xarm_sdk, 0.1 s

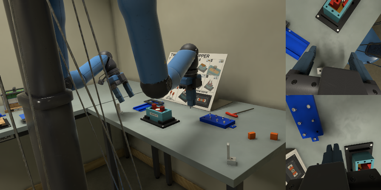R 461 -124 893, 0 0 -100, -98 17 0, 4. L 360 190 908, 11 -43 -90, -97 -25 0, 80. Base. Camera -410 -699 1238, 68 68 -27, 68 -72 -10
right.set_servo_cartesian([461.2, -124.2, 893.2, -179.9, -0.1, -99.9])
right.set_gripper_position(40)
left.set_servo_cartesian([359.6, 190.2, 908.3, -179.9, -26.4, -75.7])
left.set_gripper_position(727)
base.move(0.0, 0.0, 0.0)

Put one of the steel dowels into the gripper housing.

right.set_servo_cartesian([433.3, -92.2, 896.6, -180.0, 0.1, -100.0])
right.set_gripper_position(4)
left.set_servo_cartesian([359.6, 190.2, 908.4, -179.9, -26.4, -75.7])
